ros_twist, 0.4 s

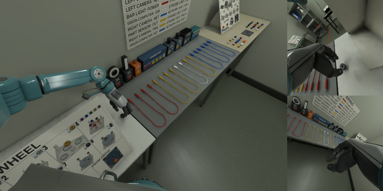R 468 -438 343, 0 0 -100, 92 39 0, 34, tips 15 22 125, 24 72 125, 6 71 125. L 436 185 52, 0 0 -100, 27 96 1, 35, tips 15 -22 124, 24 -72 125, 6 -72 126. Base. Head 10 52. Camera 121 13 621, 60 11 -79, 18 -98 0

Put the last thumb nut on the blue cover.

right_twist: {linear: {x: 0.000, y: 0.000, z: 0.000}, angular: {x: 0.00, y: 0.00, z: 0.00}}
right_gripper: {position: 0.035}
right_thumb: {thumb_x: 0.000, thumb_y: 0.000, thumb_z: 0.000}
right_index: {index_x: 0.000, index_y: 0.000, index_z: 0.000}
right_middle: {middle_x: 0.000, middle_y: 0.000, middle_z: 0.000}
left_twist: {linear: {x: -0.001, y: 0.000, z: -0.059}, angular: {x: 0.00, y: 0.00, z: 0.00}}
left_gripper: {position: 0.036}
left_thumb: {thumb_x: 0.000, thumb_y: 0.000, thumb_z: 0.000}
left_index: {index_x: 0.000, index_y: 0.000, index_z: 0.000}
left_middle: {middle_x: 0.000, middle_y: 0.000, middle_z: 0.000}
cmd_vel: {linear: {x: 0.000, y: 0.000}, angular: {z: 0.000}}
head: {pan: 0.00, tilt: 0.00}
